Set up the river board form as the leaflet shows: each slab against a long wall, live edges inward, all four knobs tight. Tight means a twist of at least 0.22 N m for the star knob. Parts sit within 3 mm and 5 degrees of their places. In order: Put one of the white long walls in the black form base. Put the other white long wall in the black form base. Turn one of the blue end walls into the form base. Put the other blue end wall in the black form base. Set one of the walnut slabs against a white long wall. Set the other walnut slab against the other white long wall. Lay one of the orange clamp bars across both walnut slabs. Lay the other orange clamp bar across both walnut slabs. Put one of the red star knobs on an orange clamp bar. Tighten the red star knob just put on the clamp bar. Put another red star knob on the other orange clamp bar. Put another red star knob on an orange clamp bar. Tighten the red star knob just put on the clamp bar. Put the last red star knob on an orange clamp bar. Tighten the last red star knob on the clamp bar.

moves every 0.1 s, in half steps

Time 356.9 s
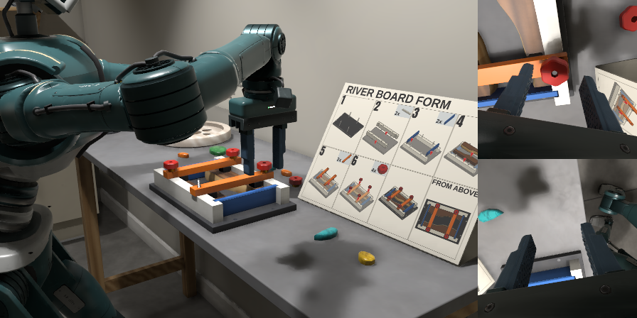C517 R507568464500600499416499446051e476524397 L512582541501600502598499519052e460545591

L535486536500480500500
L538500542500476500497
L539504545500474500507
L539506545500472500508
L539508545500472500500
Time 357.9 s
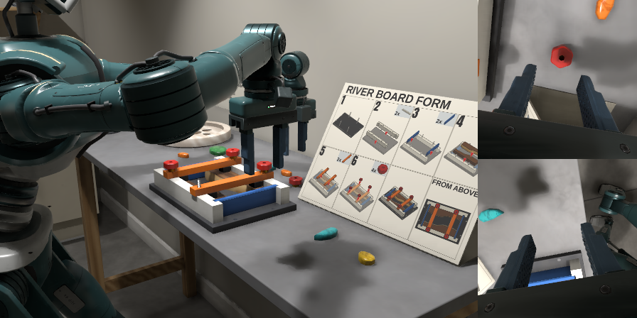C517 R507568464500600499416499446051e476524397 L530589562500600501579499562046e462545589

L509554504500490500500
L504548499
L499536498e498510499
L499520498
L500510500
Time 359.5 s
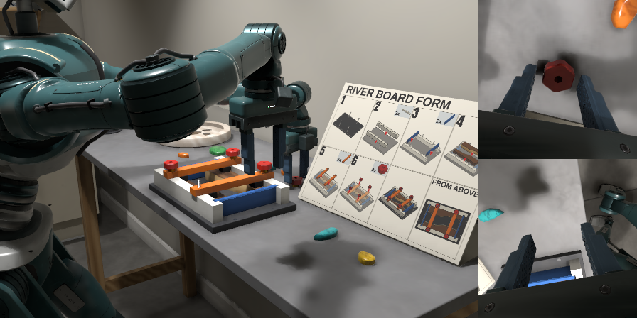C517 R507568464500600499416499446051e476524397 L531605562500600501576499565046e461552586

L498514501
L500510500
hold
L500502500
hold
hold
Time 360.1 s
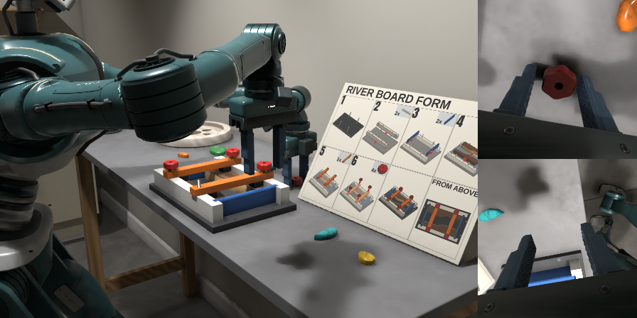C517 R507568464500600499416499446051e476524397 L531608562500600501576499565046e461553586

L500500500500500500460
L500500500500500500460
L500500500500500500460
L500500500500500500465
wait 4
L500498500
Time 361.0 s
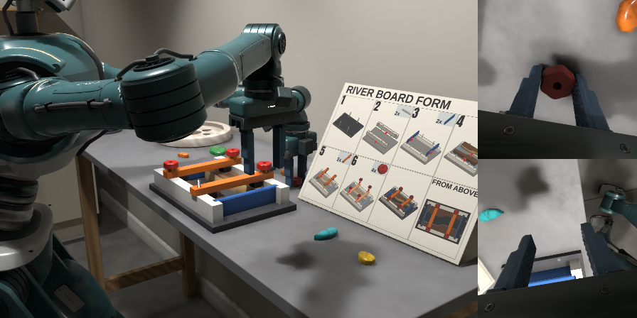C517 R507568464500600499416499446051e476524397 L531608562500600501576499565034e461553586

L500494500
L502488499
L500484500
L500478500
L501474502
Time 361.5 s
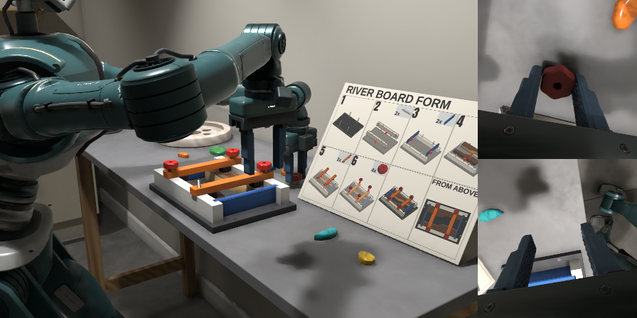C517 R507568464500600499416499446051e476524397 L531606562500600501576499565034e461552587

L500470500
L500466500
L500464500
L500462500
L498460501500498500500
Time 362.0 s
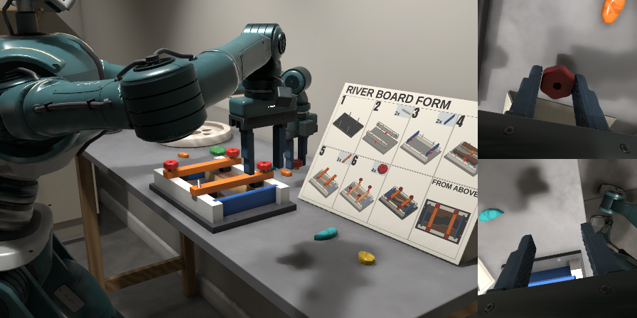C517 R507568464500600499416499446051e476524397 L531596562500600501576499565034e462548587

L500456500500494500500
L500456500500486500500
L499456498500480500500
L495456495501476502500e501476502
L487460491501472502500
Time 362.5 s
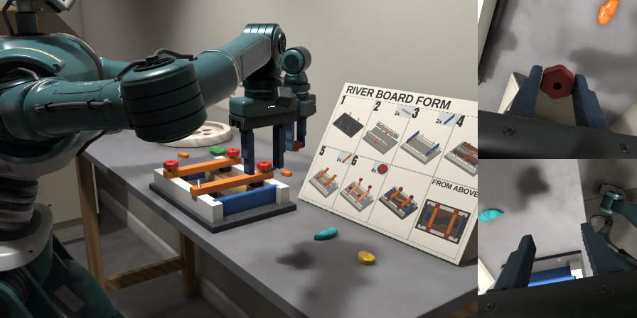C517 R507568464500600499416499446051e476524397 L530583561500600501566499575034e462542588

L477466485500468500500
L472472481500466500500
L469482475500466500500
L468492471500466500500
L468498471500464500500e493496514
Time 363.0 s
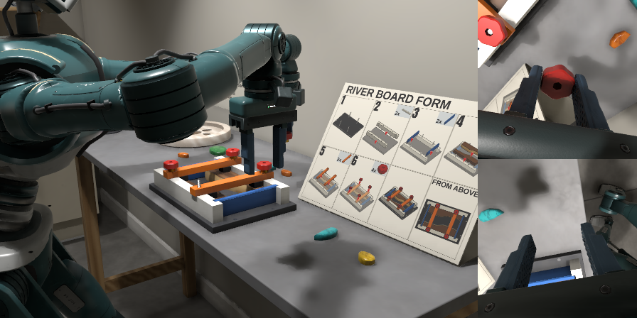C517 R507568464500600499416499446051e476524397 L522577555500600502539498592034e461542591

L466500472499464502500e492486517
L466500472498466501500e493488514
L464502472500466500500e491490515
L462504473501466502500
L464502472498466501500
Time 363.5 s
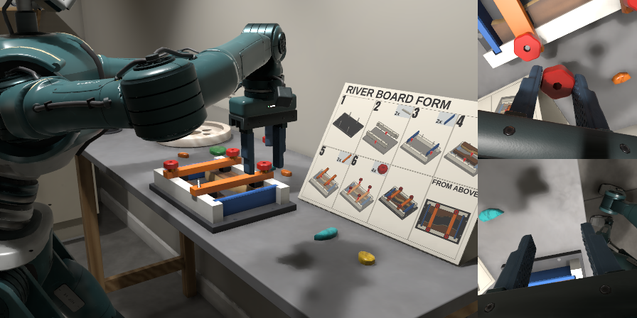C517 R507568464500600499416499445051e476524397 L512577547499600502506498600034e459540595

L466500472498464501500
L466500472500464500500e499490504
L467500469501466502500e499478504
L468498471500466500500
L465498470500466500500
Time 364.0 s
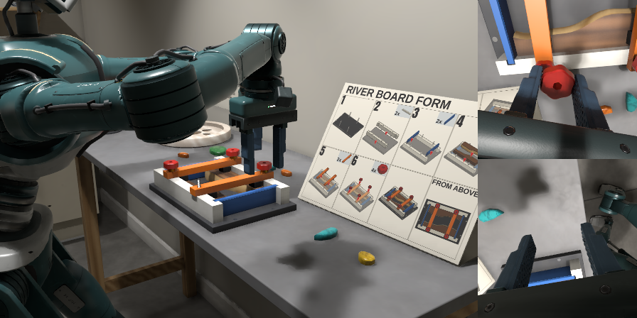C517 R507568464500600499416499446051e476524397 L503577539499600501473499596034e458538596

L463502471500466500500
L463500471498466501500
L464500472498466501500
L466500472501464502500e503484497
L466500472501464502500e503472497
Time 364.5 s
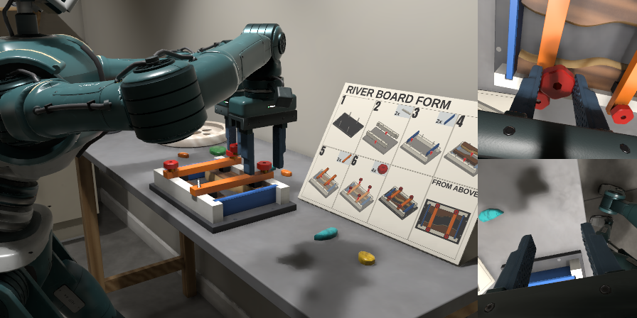C517 R507568464500600499416499446051e476525397 L492578530498600500443499582034e459538595

L466498472500466500500
L464500472500466500500
L464502472500466500500
L466498474500466500500
L466498474500466500500
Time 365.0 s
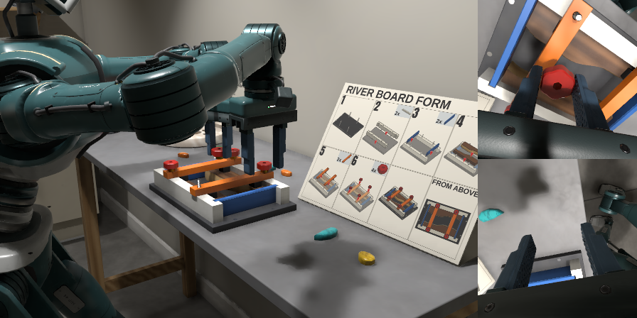C517 R507568464500600499416499445051e476524397 L483577522499600500419499559034e460536593

L466500474498468501500
L468502473498474501500
L470502475500480500500
L473508476500484500500
L476514481500490500500
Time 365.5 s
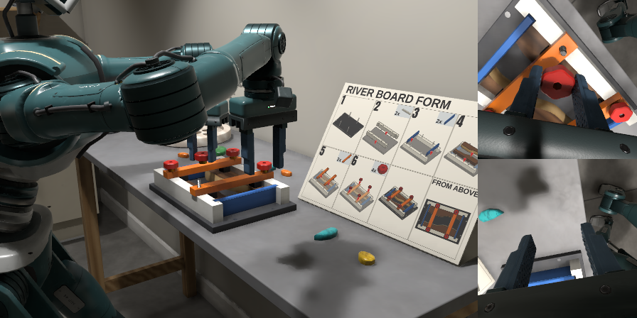C517 R507568464500600499416499446051e476524397 L475578515499600499408499539034e462536589

L484518488
L492522492
L497522497
L499518498
L500512500
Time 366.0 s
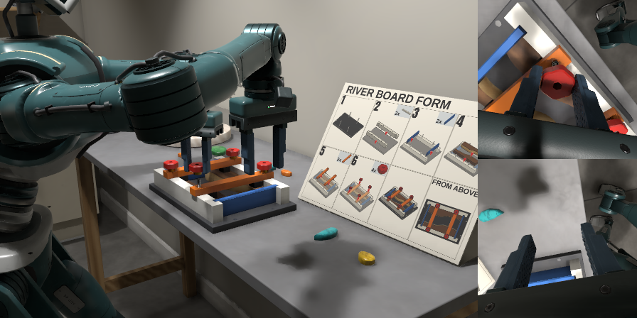C517 R507568464500600499416499446051e476524397 L472583513499600499407499538034e463539588

L500506500
hold
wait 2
L502502499
L503502497
L503504497
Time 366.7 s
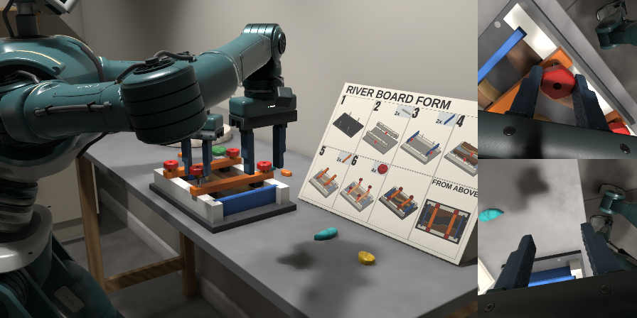C517 R507568464500600499416499446051e476524397 L472585513499600499407499538034e463540588

L502504499
L500504500
L500504500
L500504500
L500504500
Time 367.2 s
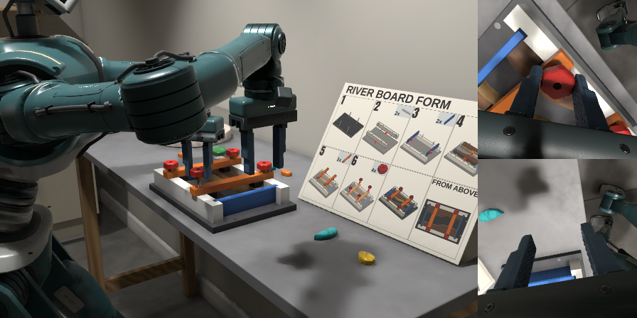C517 R507568464500600499416499446051e476524397 L473586513499600499407499538034e463541588

L501504502
L501504502
L500504500
L500506500
L500506500
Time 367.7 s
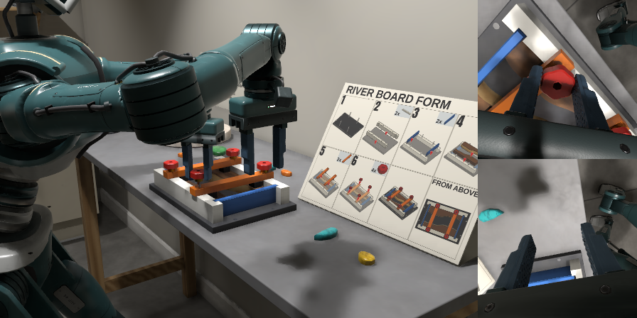C517 R507568464500600499416499446051e476524397 L473587513499600499407499538034e463541588

L500504500
L500504500
L500504500
L500506500
L500506500
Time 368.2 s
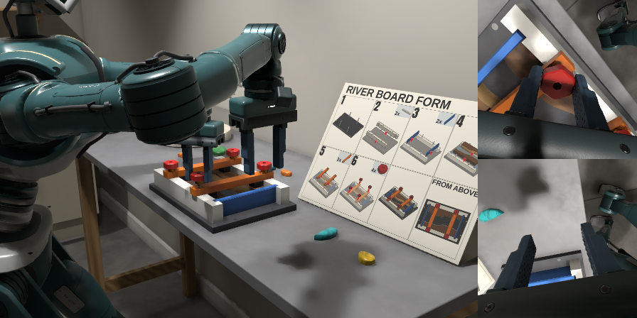C517 R507568464500600499416499446051e476524397 L473588513499600499407499538034e462542588

L500504500
L500504500
L500504500
L501504502e500494500
L501506502
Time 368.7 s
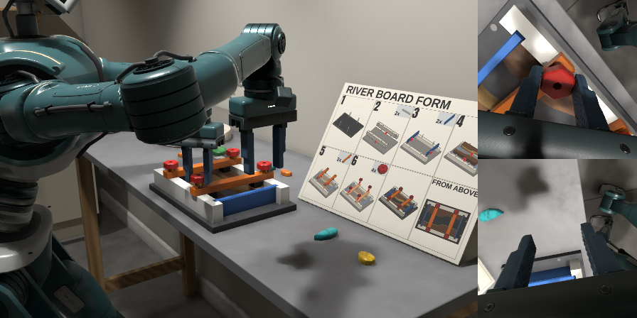C517 R507568464500600499416499446051e476524397 L473589513499600499407499538034e462542588

L500500500
hold
hold
hold
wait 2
L501500502500514500500
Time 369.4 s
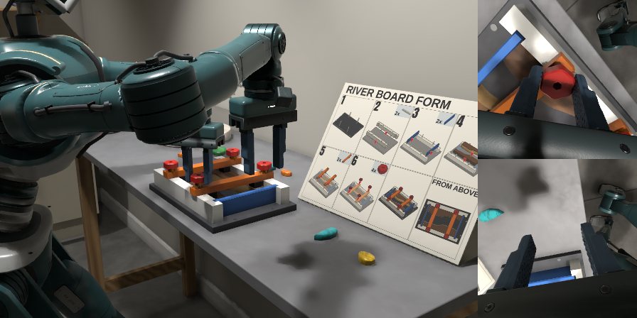C517 R507568464500600499416499446051e476524397 L473589513499600499408499539034e462542588

L501502502500550500500
L501504502500578500500
L501504502500590500500
L501504502500592500500
L501504502500592500500
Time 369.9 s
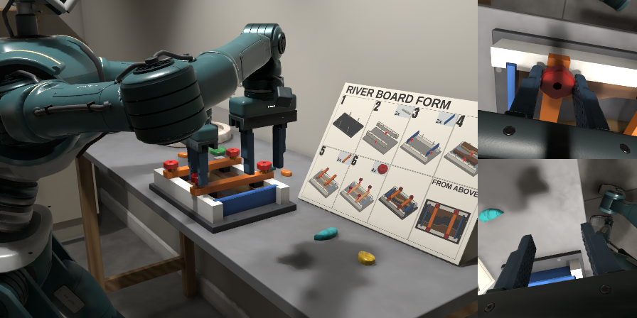C517 R507568464500600499416499446051e476524397 L472589514499600500460499592034e462542588

L501504502500592500500
L501504502502592499500
L501502502502592499500
L501502502501594502500
L501504502502594499500
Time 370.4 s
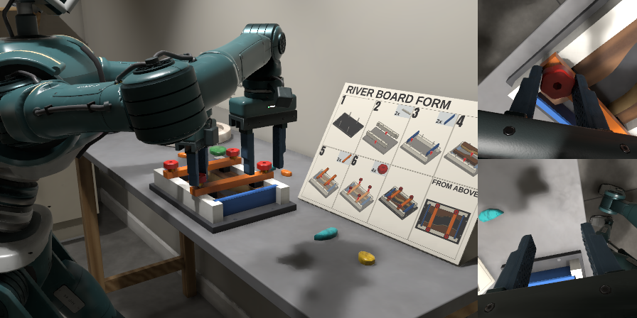C517 R507568464500600499416499446051e476524397 L473589515499600501545499589034e462541588

L501504502502592499500
L501502504500592500500
L501502504500592500500
L501504504502592499500
L501504504502592499500
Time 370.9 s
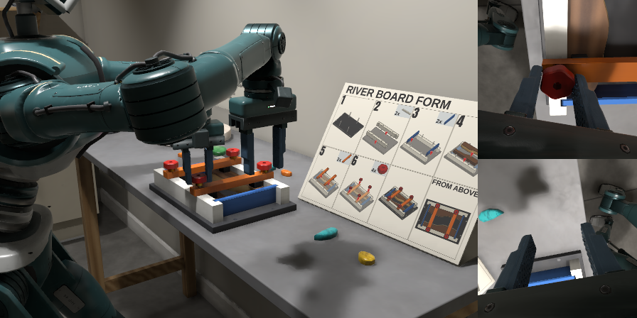C517 R507568464500600499416499446051e476524397 L474589516501600501597499522034e462541588

L501502504502592499500
L501502504502590499500
L501504504502592499500
L503504503502592499500
L503502503502592499500
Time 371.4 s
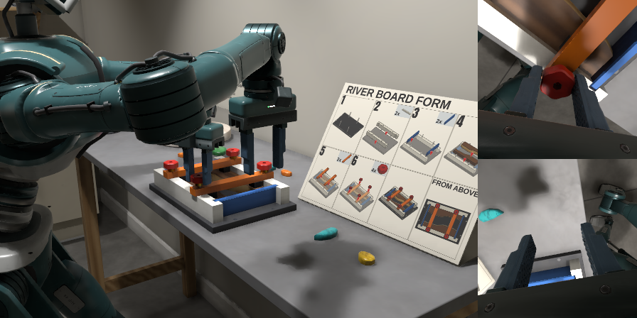C517 R507568464500600499416499446051e476524397 L475589515501600500580499439034e462541588

L503502503502592499500
L503504503502592499500
L503504503500590500500
L502502501500590500500
L502502501502592499500
